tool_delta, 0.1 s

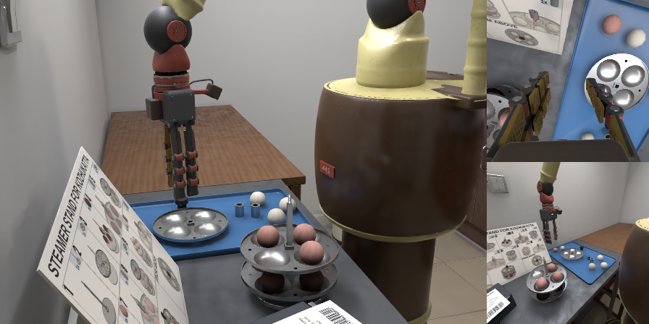R -129 314 848, 1 100 0, -48 0 88, 54. Camera 490, -1 31 95, 100 2 0

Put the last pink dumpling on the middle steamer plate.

R529540523500501497500
